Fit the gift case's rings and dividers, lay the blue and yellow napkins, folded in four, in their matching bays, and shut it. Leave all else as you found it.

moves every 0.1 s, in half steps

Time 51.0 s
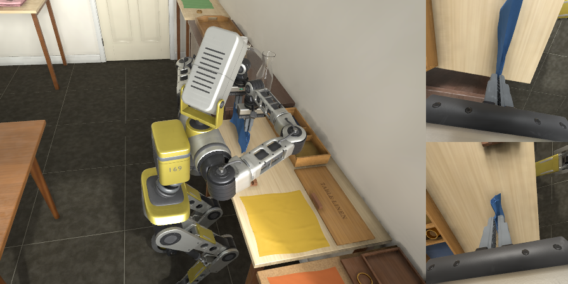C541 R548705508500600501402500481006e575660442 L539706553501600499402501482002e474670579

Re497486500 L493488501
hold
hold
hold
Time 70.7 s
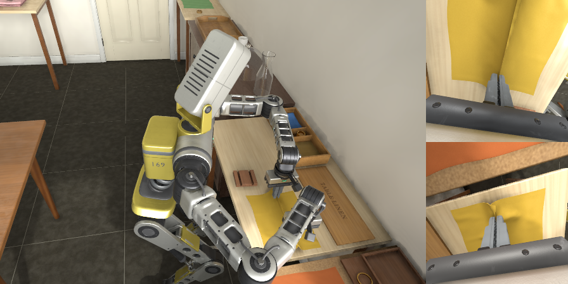C541 R582725387500600500402500481002e536675332 L573726432500600500402500481002e569670505

R476408492 L478410496e496444496
R468412491e485462489 L472414496e496464496
R471426491e486464491 L469428495e495462494
R476444492 L473446497
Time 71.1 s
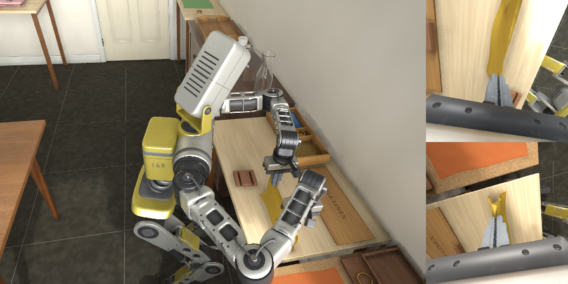C541 R576707386500600500402500481002e533668330 L568708431500600500402500481002e568661503

R486470494 L484470501
R495490497
hold
L501502501
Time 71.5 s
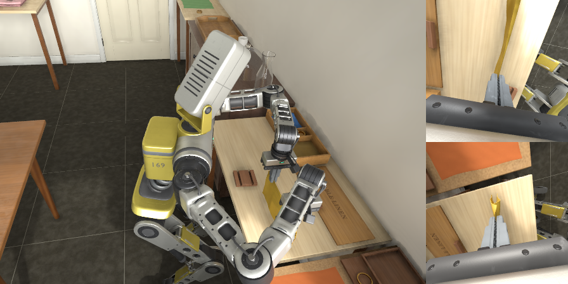C541 R575704386500600500402500481002e533666330 L565704431500600500402500481002e568658503

hold
hold
R528518504 L529518506
R558538510 L559536512
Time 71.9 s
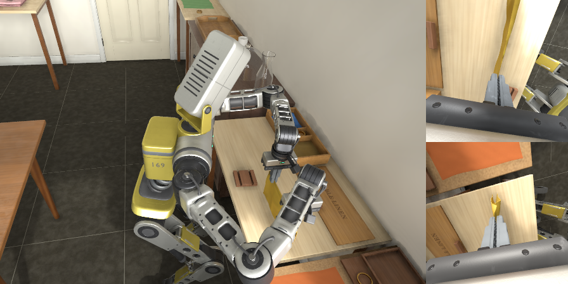C541 R576705386500600500402500481002e534667331 L567705431500600500402500481002e568659503

R574550514 L577550517
R576550513 L583556517
R576552513 L578558516
R571558514 L571560514
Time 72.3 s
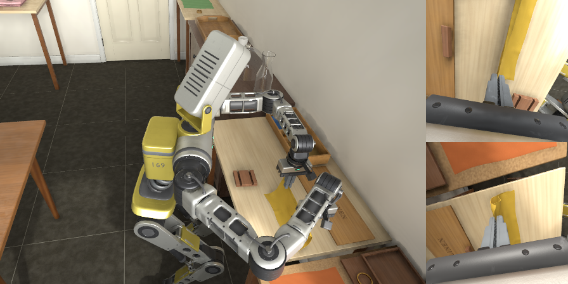C541 R592716389499600500402499481002e543671338 L584716434499600500402499481002e569666504

R562562512 L563562513
R552562510e527518530 L555562513e503528500
R545558508 L546558510e500522497
R538550506500500497530 L538550509499500499530
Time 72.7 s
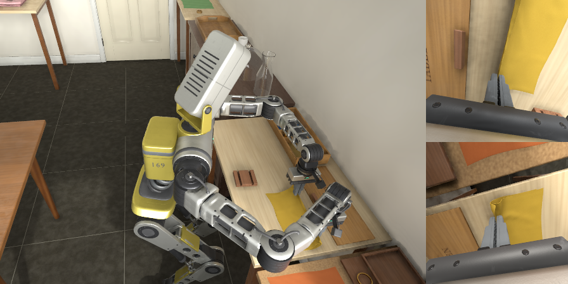C541 R604729391499600500402499481002e549676345 L595728437499600500402500481002e569672503

R524530503 L525532507
hold
R503500500
L500500500
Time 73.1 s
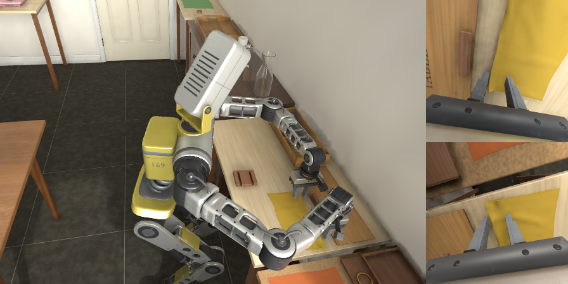C541 R607732392500600500402500481032e551677347 L599732437500600499402500481032e569674503

R500500500
L501500501
hold
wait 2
R499462496 L497466497500496500500
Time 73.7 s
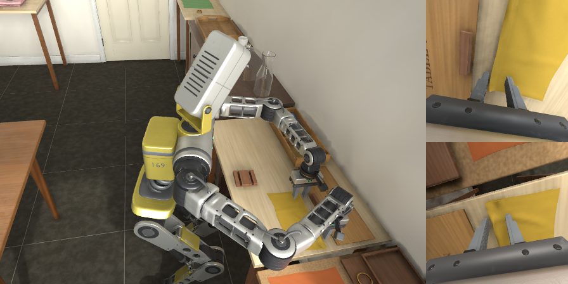C541 R607732392500600500402500481032e550677347 L599732438500600500402500481032e569674503

R496424487 L493436493500488500500
R488418460 L488444484500478500500
R477436432 L487472477501468501505
R464448414 L487490474501462501500
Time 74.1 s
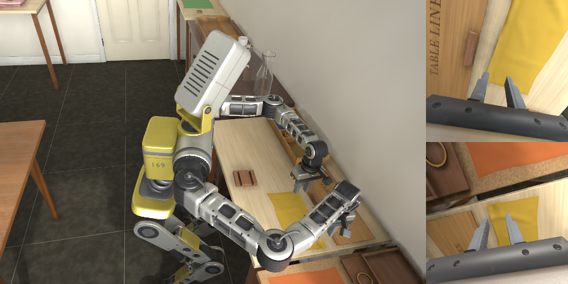C541 R605717383500600500402500482032e546672342 L597722435500600500406500466036e569669501

R452450414e440476441 L484498474500462500500
R435454427499498501500 L486502475500462500500
R418458444499498501504 L487502474500462500503e498494480
R404462462501498501500 L489502472500462500500
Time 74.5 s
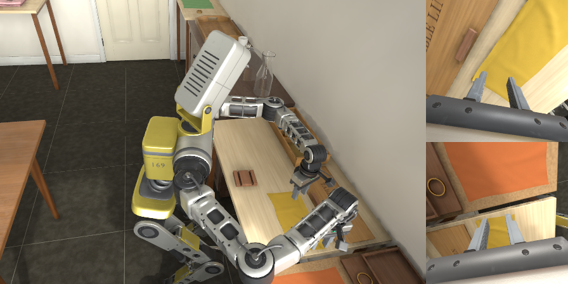C541 R591707368501600499402500481034e532668329 L594722429500600500420500440040e569669497

R399464477501498501500 L487502474500464500500
R395466484 L489504475500464500500
R394466487499498501504 L490504477500462500500
R406470488 L493504477500462500500
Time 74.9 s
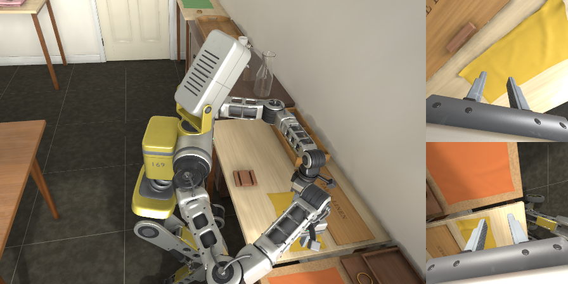C541 R568699363501600500402501479040e515667321 L591722423500600500440500420040e568669492

R423474489500498503500 L494506478500462500500
R456484493 L497508481499462499500
L497508481499462499504
L498508483500462500500e497496479
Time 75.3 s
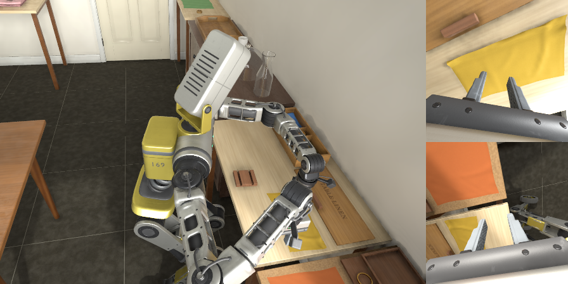C541 R558696362500600500402500478040e507667318 L590724419500600500465500406044e568670488

R500502500 L499508484500464500500
L501508486500464500500
L501510486500462500500
L499510484500462500500
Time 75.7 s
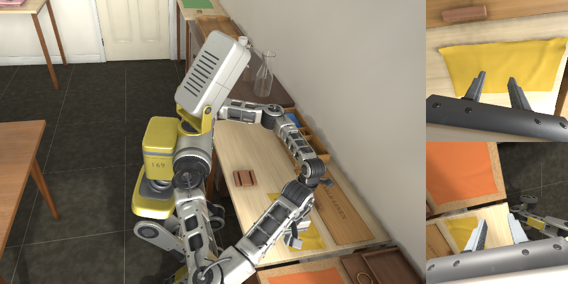C541 R558696362500600500402500478040e507668319 L590726416500600500492500400044e567670484

L501510486500464500500
L501508489500468500500
L503506492500472500500
L502504496500484500500
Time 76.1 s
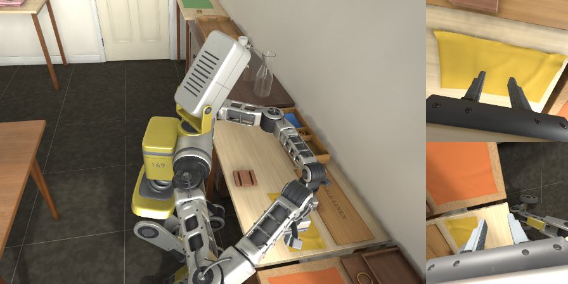C541 R558696362500600500402500478040e507668319 L591727413500600500517500402044e566671481

hold
hold
hold
L499514499
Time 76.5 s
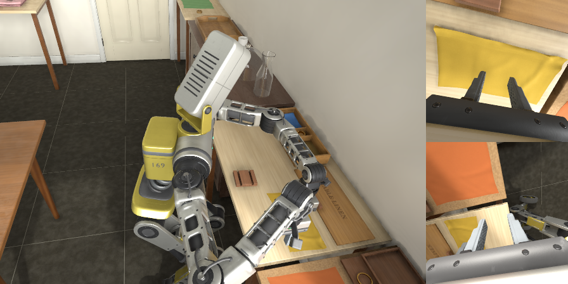C541 R558696362500600500402500478040e507668319 L590728413500600500519500402044e566671481

L497526497
L497532497
L497528497
L497524500
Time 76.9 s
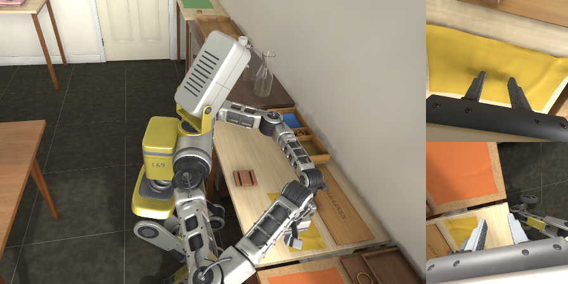C541 R558696362500600500402500478040e507668319 L590734412500600500519500402044e566675480

L500518500500500500486
L504510502
L504508502500500500490
L504508502500500500490
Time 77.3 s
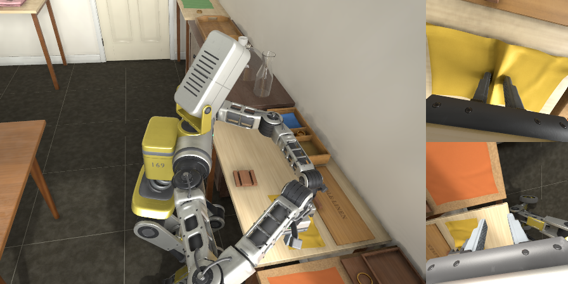C541 R558696362500600500402500478040e507668319 L590735412500600500519500402026e566676480

L505508503500500500490
L505508503500500500490
L505508503500498500492
L504508502501498499495e499496501
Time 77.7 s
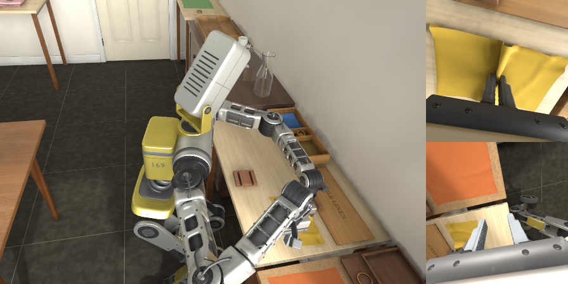C541 R558696362500600500402500478040e507668319 L591735412500600499519499402003e566676480

L504508502e499496499
Le499502499
L503506503
L503498503
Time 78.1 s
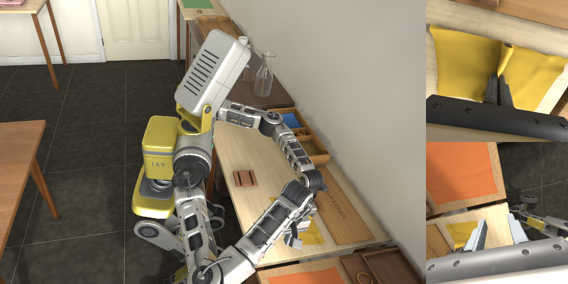C541 R558696362500600500402500478040e507667318 L591735413500600500519500402003e565675480

L503486503500500500500
L501466501
L500450500
L501454499
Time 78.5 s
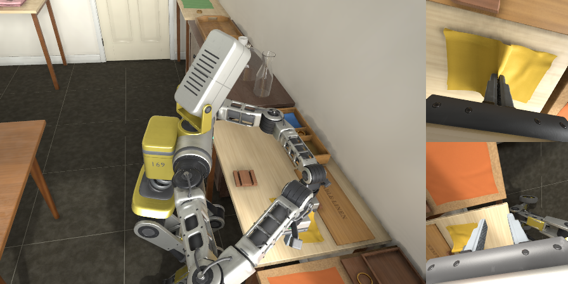C541 R558696362500600500402500478040e507667318 L591728413500600500519500402003e566672481

L501468499
L500484500
hold
hold
hold
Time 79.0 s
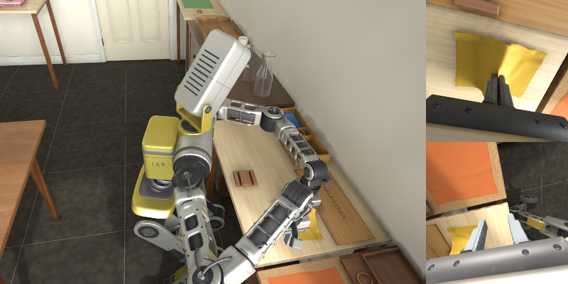C541 R558696362500600500402500478040e507667318 L591724413500600500519500402003e566670480

L500462500e499472496
L501422501
L501396507
L503394516
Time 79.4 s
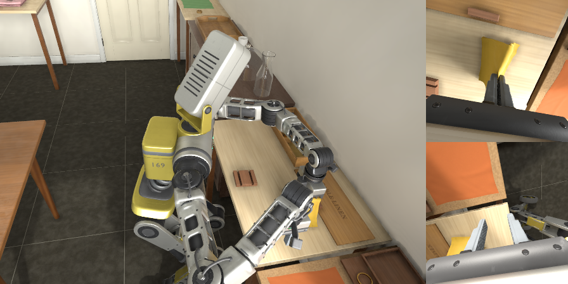C541 R558696362500600500402500478040e507668318 L592707414500600500519500402003e565662480

L508400536
L512416556
L515448580e507472571
L516480599e510488593
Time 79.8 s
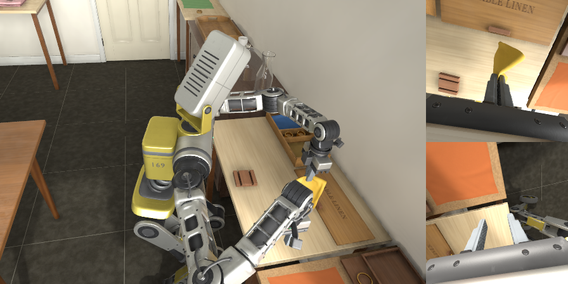C541 R558696362500600500402500478040e507668318 L594693428501600500520500402003e566654490

L518496610e509500600
L518502613e502506601
L517502611501498501500
L517504609
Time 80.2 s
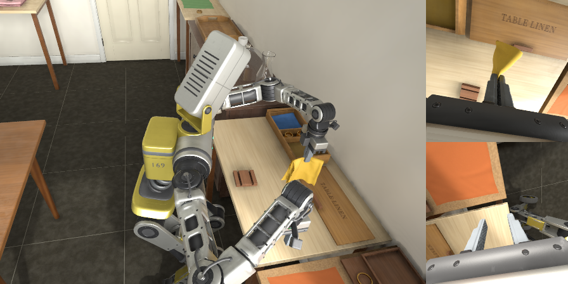C541 R558696362500600500402500478040e507668318 L598693452500600500520500402003e566655512

L518504607
L521504607
L521500610
L518498610e471502572
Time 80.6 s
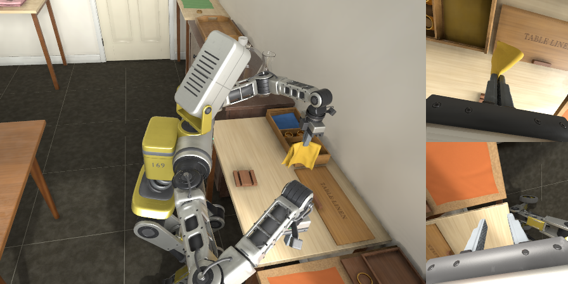C541 R558696362500600500402500478040e507668319 L603693476500600500520500402003e562658530

L518498610500498500500
L519498609
L518500607
L518500607
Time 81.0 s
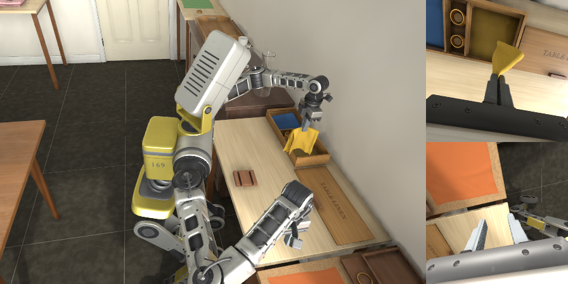C541 R558696362500600500402500478040e507668318 L607693499500600500521500402003e555659543

L521498607
L521496610e470496535
L518498607
L518500604501498499500
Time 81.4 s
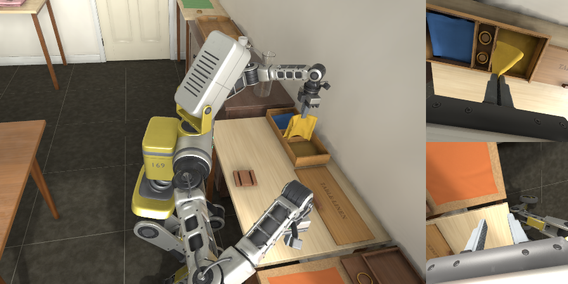C541 R558696362500600500402500478040e507668319 L611692523500600499521499402003e549659551

L515502594
L511500579
L509498546
R500500500 L503500516
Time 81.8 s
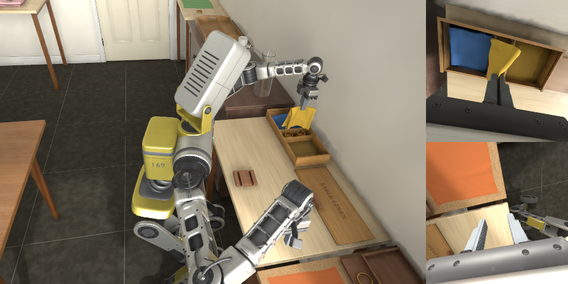C541 R558696362500600500402500478040e507668319 L614692536500600500522500402003e547660554

L500500500
hold
hold
hold
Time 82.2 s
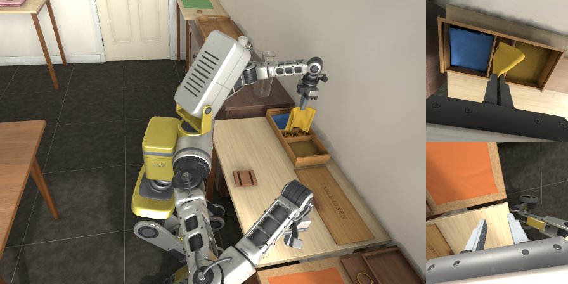C541 R558696362500600500402500478040e507668319 L613693536500600500522500402003e547660554

hold
hold
hold
hold
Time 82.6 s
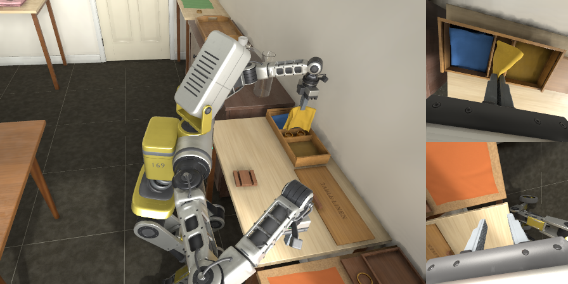C541 R558696362500600500402500478040e507668319 L613693536501600500522500402003e547660554

L500504497
L507532483
L512562465
L516572440
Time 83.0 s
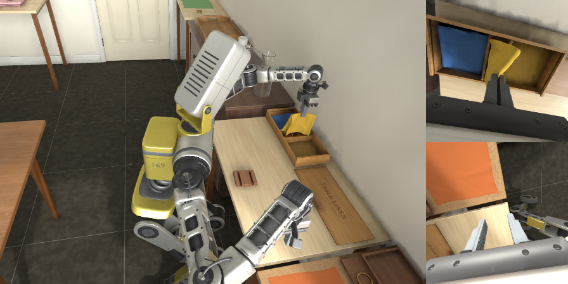C541 R558696362500600500402500478040e507668319 L615701531500600500522500402003e548663553

L518564422e525516474
L520558415
L519554416
L519554419
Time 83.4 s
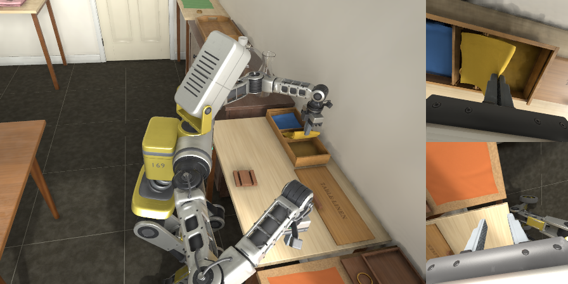C541 R558696362500600500402500478040e507668319 L619714513500600500522500402003e554667546

L517552423
L515552430
L515550438
L511548455
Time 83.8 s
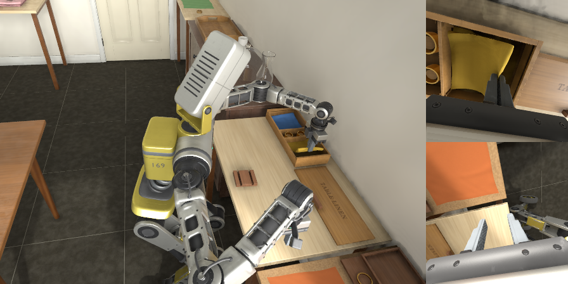C541 R558696362500600500402500478040e507668319 L622725498500600500522500402003e560672537

L506544471
L504528486
L500512497500500500525
L500500503
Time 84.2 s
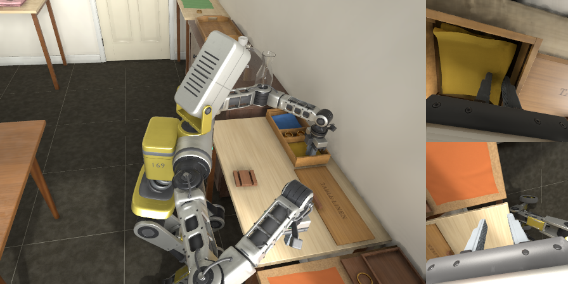C541 R558696362500600500402500478040e507668319 L623730496500600500522500402028e562675534

L500494506
L500466503
L500436503e499466501
L499426501e500462500
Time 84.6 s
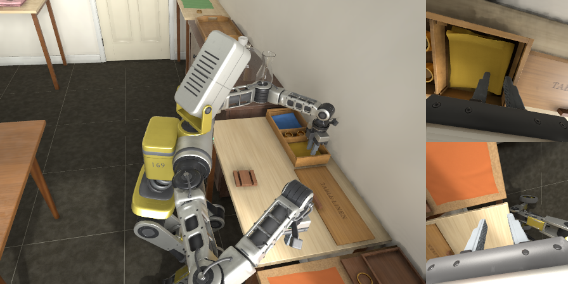C541 R558696362500600500402500478040e507668319 L623721497501600500522500402028e562672535

L499438501e500468497
L500466500
L500488500
hold
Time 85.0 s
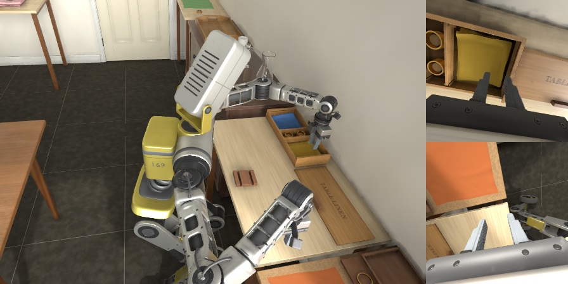C541 R558696362500600500402500478040e507667318 L623715497500600500522500402028e562667534

hold
L499502484499512499500
L498502467496526496500
L497502455495534494500
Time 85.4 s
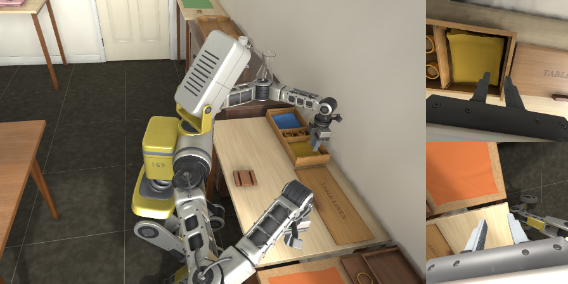C541 R558696362500600500402500478040e507667318 L622715492502600498510498400028e562668534

L497500449495536491504
L496500447495536491500
L496500450495536491500
L496500450496536493500
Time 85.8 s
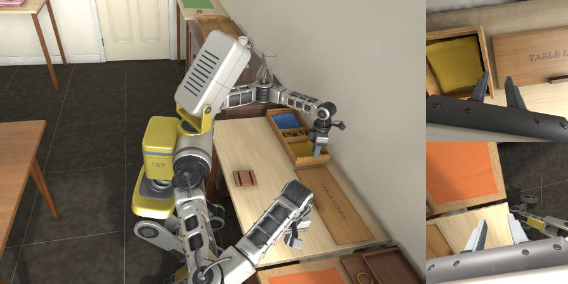C541 R558696362500600500402500478040e507667318 L621715481507599493482495402032e563669532

L494500449496536493500
L494500449493536493500
L494500452493538493504e506498486
L496500450495538491500
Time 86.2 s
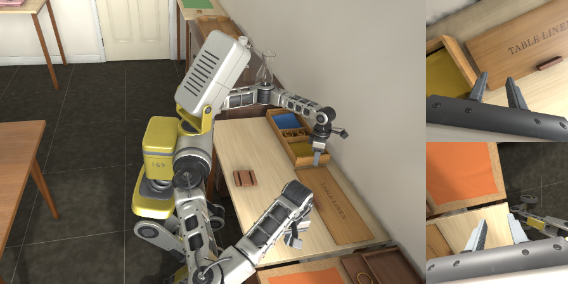C541 R558696362500600500402500478040e507668319 L620715471510599488458493409036e564670529

L496498450495536491500
L494500452495536494500
L494502452495536494500
L493502450495536491500
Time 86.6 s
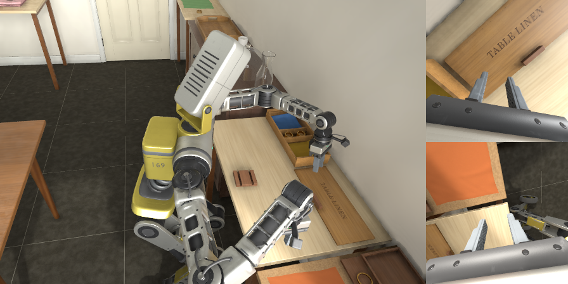C541 R558696362500600500402500478040e507668319 L619715459511597480432493427036e565671525

L494500449495536491505
L493500450495536491500
L494500452495536491500
L494502452496536493500
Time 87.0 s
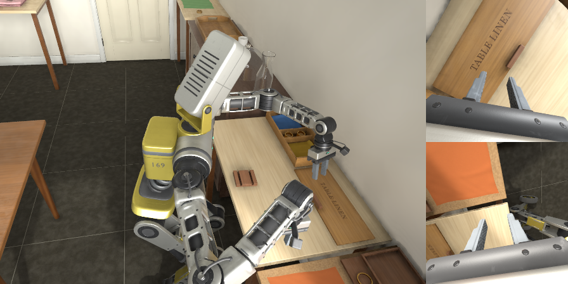C541 R558696362500600500402500478040e507668319 L617715449511596474415496448041e567672520

L493506447495536494500
L492516443493536493500e506510471
L493526444495534491503e506510468
L493542450497528494500
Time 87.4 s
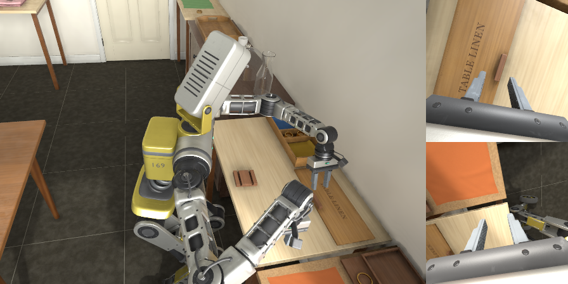C541 R558696362500600500402500478040e507668319 L616718438509594468405499470044e568674513

L494552460497518497500
L496538477
L499512493499502499500
hold
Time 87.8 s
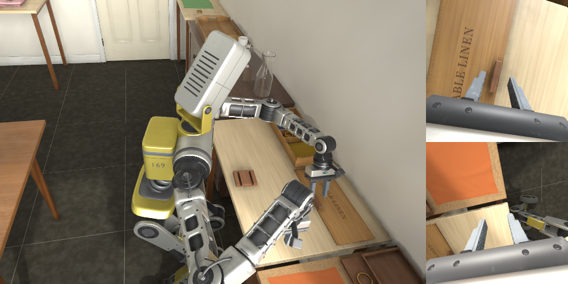C541 R558696362500600500402500478040e507668319 L615726432507594466402500478044e568678509

hold
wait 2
L501514499
L500528497500502500493
L500532497
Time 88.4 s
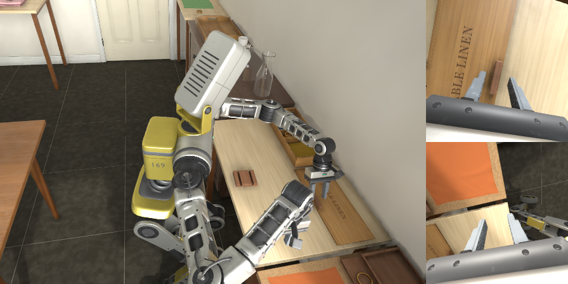C541 R558696362500600500402500478040e507668319 L615728432507594466402500479037e568680509

L500526497500500500494
L499520499
L500512500
hold
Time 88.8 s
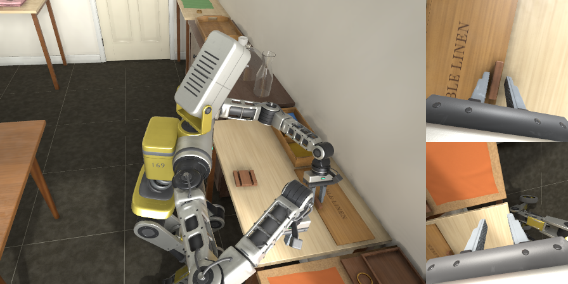C541 R558696362500600500402500478040e507668319 L615733432507594466402500479031e568682508

hold
L500500500500500500470
hold
hold
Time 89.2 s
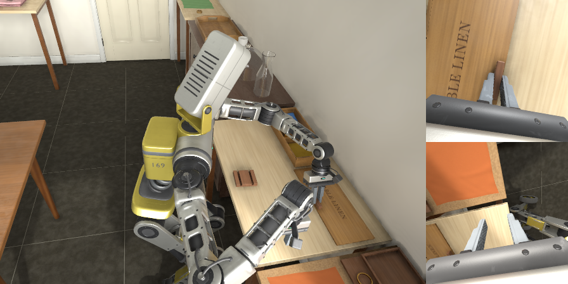C541 R558696362500600500402500478040e507668319 L615733432507594466402500479014e568682508

hold
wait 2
L500464503
L497428505
L485408522e500452533
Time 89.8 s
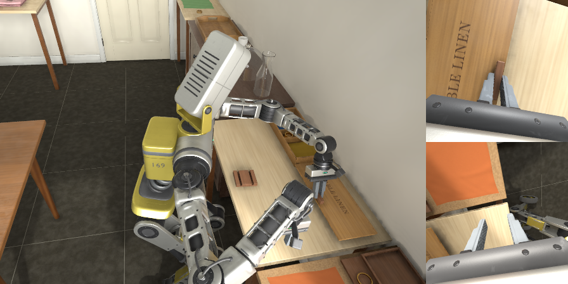C541 R558696362500600500402500478040e507668319 L614723433507594466402499479014e568679509

L468418542
L452446567501498499500
L440476580
L437492586500498500500
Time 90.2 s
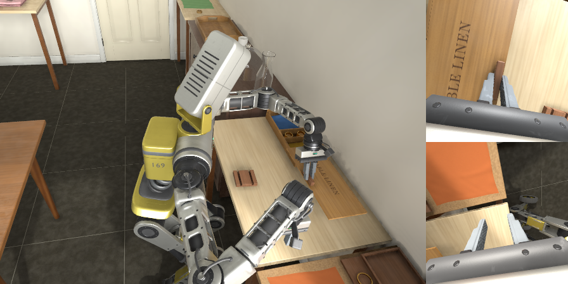C541 R558696362500600500402500478040e507668319 L604714448508594467403500477014e565674525

L436498587
L434498588500498500500e448502598
L433496590e441496593
L433496590500498500500e433496590
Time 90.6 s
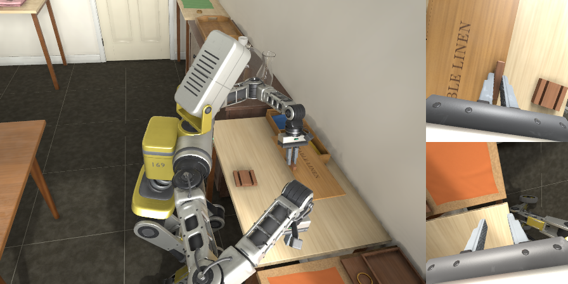C541 R558696362500600500402500478040e507668318 L590713467509594466403500476014e555674546

L436498590501498501500
L435498593
L433500593500498500500
L433502590
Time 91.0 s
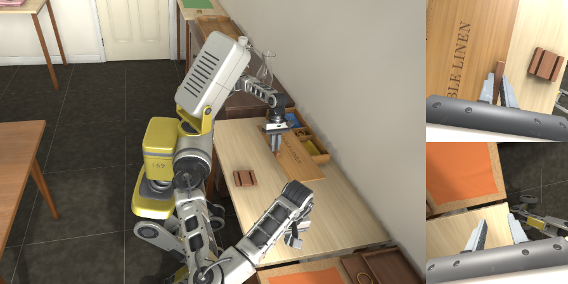C541 R558696362500600500402500478040e507668319 L576713486509594466403500474014e537674563

L434502588503498500500
L436502587503498500500
L436500587500498500500
L437502591500498500500
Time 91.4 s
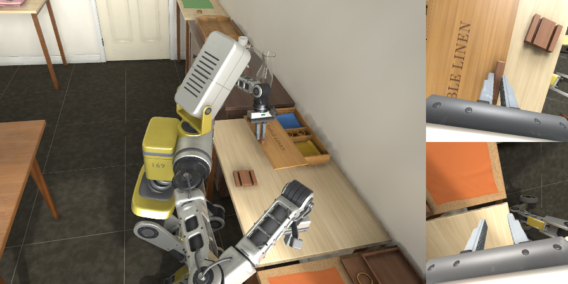C541 R558696362500600500402500478040e507668319 L562713505509594467404500473014e512673575

L440510592
L455530573501498499500
L473544551
L489532526
